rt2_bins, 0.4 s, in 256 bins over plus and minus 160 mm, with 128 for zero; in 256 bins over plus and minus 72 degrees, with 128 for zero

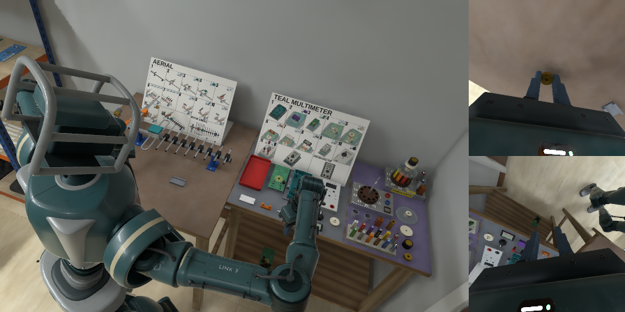R 461 -381 182, 0 0 -100, -92 39 0, 32. L 287 302 33, 0 0 -100, 82 -58 0, 22. Base. Camera -141 -558 1056, 57 42 -71, 68 -73 11

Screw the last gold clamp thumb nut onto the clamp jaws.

0 128 128 128 128 128 128 182 134 134 190 128 128 145 216 128 128 128
